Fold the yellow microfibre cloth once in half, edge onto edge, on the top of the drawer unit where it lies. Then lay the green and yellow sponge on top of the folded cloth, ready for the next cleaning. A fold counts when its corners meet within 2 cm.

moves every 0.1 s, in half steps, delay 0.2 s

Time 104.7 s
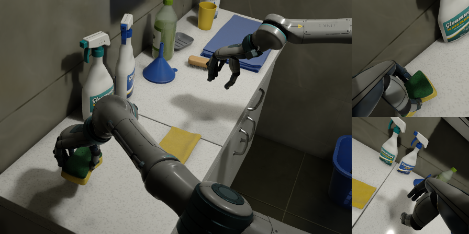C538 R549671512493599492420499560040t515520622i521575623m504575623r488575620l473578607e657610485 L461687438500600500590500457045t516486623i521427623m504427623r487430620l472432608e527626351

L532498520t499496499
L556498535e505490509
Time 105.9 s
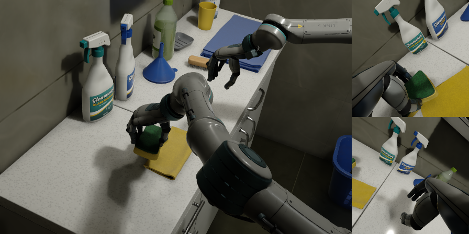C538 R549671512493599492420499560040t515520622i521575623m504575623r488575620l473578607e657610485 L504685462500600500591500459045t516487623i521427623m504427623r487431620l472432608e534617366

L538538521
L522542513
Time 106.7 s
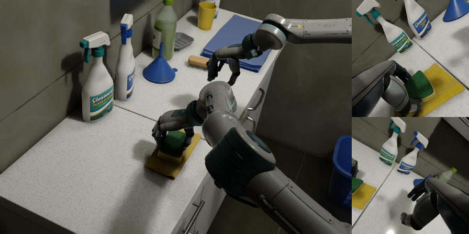C538 R549671512493599492420499560040t515520622i521575623m504575623r488575620l473578607e657610485 L518696470500600500591500459045t516487623i521427623m504427623r487431620l472432608e538619376

L500504500t499501500i500495500m500494500r500495501l499492500
Lt499510500i500484500m500483501r501481501l499482498
Lt498514499i500478498m501478500r501479500l500479496
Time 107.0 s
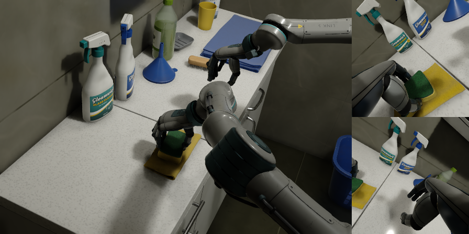C538 R549671512493599492420499560040t515520622i521575623m504575623r488575620l473578607e658610485 L518696470500600500591500459045t516487623i521427623m504427623r487431620l472432608e538620376

Lt498513499i500481497m501481499r501479499l499480494
Lt499508499i500490498r500485498l501488495
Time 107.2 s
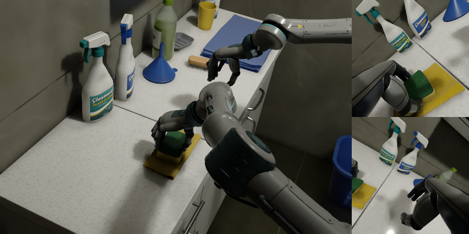C538 R549671512493599492420499560040t515520622i521575623m504575623r488575620l473578607e658610485 L518696470500600500591500459055t516491623i521420623m503421624r487424621l471425608e538620376

Lt500503500m500496499r500492499l500492497
L500496500
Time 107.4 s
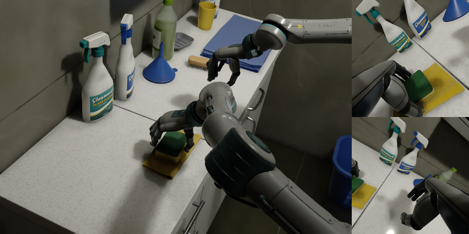C538 R549671512493599492420499560040t515520622i521575623m504575623r488575620l473578607e657610485 L518696470500600500591500459079t515500622i521406622m504406624r488410621l472411604e538620376

L500478500l500499500
L499458498
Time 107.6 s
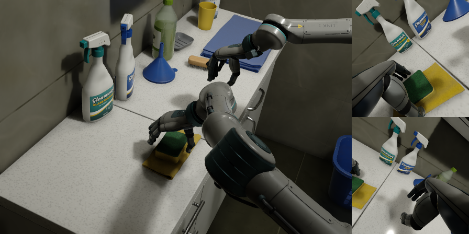C538 R549671512493599492420499560040t515520622i521575623m504575623r488575620l473578607e657610485 L518696470500600500591500459085t515503622i521403621m504402623r487402620l472405602e538620376

L498444496
L499440489
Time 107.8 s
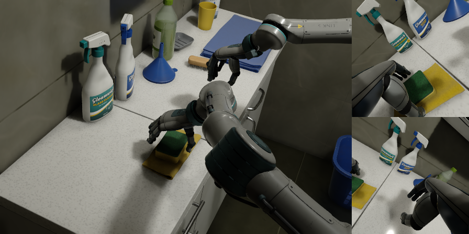C538 R549671512493599492420499560040t515520622i521575623m504575623r488575620l473578607e658610485 L518694470500600500591500459085t515503622i521403621m504402623r488402620l472403601e538619375

L497440472500496500500l500499500
L493444450500490500500
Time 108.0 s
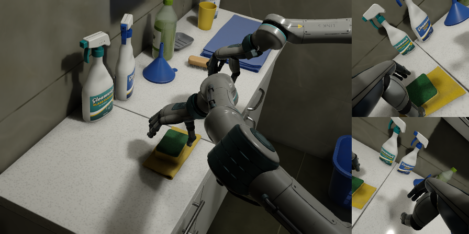C538 R549671512493599492420499560040t515520622i521575623m504575623r488575620l473578607e657610485 L518688469500600500591500460085t515503622i521403621m504402623r488402620l472404601e539616374

L487452430499488498500e491472437
L485454418499488498500
